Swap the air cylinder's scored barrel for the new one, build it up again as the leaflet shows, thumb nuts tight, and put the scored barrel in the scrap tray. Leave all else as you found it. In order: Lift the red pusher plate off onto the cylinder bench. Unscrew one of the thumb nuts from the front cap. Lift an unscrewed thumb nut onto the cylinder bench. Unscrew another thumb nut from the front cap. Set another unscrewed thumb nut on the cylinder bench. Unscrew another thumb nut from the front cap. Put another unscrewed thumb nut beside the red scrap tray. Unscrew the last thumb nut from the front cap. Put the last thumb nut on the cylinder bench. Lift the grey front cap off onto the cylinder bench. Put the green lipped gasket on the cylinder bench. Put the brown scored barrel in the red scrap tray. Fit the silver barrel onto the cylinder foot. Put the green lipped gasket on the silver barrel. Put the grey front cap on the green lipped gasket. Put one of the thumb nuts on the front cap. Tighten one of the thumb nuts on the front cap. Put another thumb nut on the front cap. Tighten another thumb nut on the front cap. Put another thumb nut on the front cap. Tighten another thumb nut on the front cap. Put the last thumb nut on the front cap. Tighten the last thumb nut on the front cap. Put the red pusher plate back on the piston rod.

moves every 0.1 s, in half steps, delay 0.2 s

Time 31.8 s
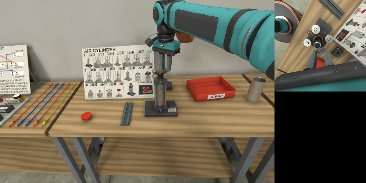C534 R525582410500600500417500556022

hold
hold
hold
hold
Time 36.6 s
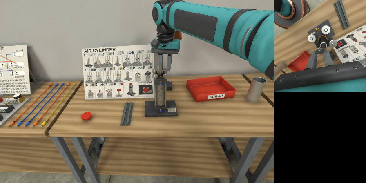C534 R524582410500600500402500517022

R505498496499604502506
R508498495500636500500
R508498495500648500500
R505498496500650500500
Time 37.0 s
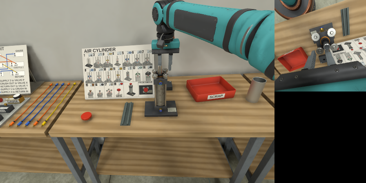C534 R525582410500600500405500530028

R503498495500650500500
R501498494500648500500
R501498494498648499500
R501496494498634499497
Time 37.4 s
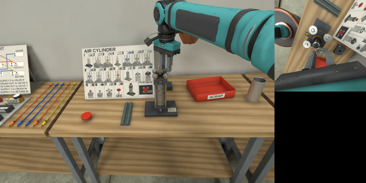C534 R525582409499600500458499591028

R502496497498556499500
R501498498500468500493
R502498501500396500500
R499498502500364500500
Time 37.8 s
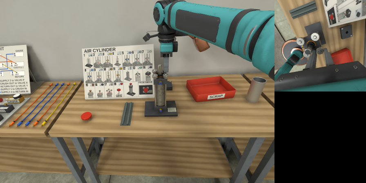C534 R525581409500600500516500599024

R499498502500352500500
R497498501500350500494
R497498501502348501500
R496498500502350501500
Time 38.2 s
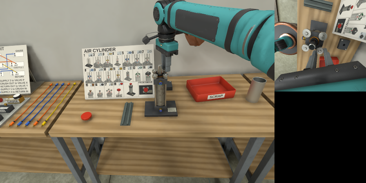C534 R525581410500600500447500585022

R497498498502350501500
R498498496500364500490
R500498496499442502500
R503498495499532502510
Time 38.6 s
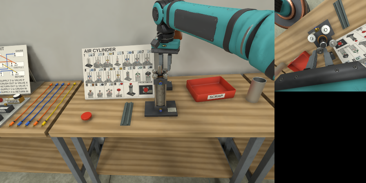C534 R525581410500600500402500518022

R505498496499602502506
R506498494500636500500
R505500496500646500500
R505498496500648500500
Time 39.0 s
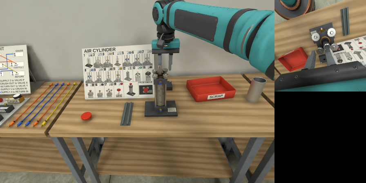C534 R525581410500600500405500530028

R503498495500650500500
R503498495498650499500
R501498494498650499500
R501498494498634499497
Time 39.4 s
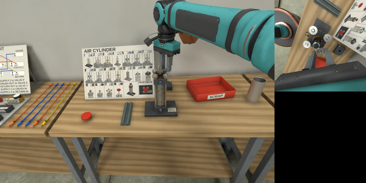C534 R525581409500600501458499591028

R502498497500556500500
R501498498500466500493
R502498501500394500500
R499498502500362500500
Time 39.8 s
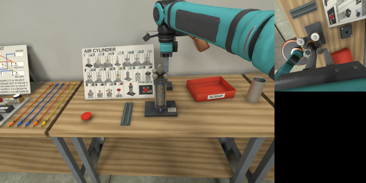C534 R525581409500600500516500599024

R499498502500352500500
R499498502500350500494
R497498501500350500500
R498498499500358500500
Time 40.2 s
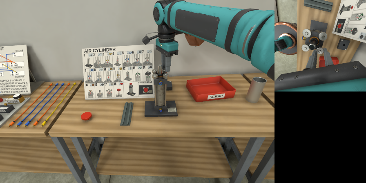C534 R525581410500600500447500585022

R498498499502396501500
R499498497502440501500
hold
hold
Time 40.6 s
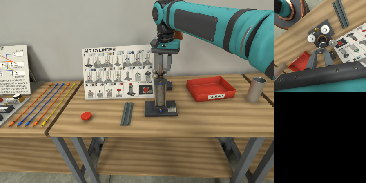C534 R525581410500600500404500529022

hold
hold
R500498496500454500500
R499498497500422500490
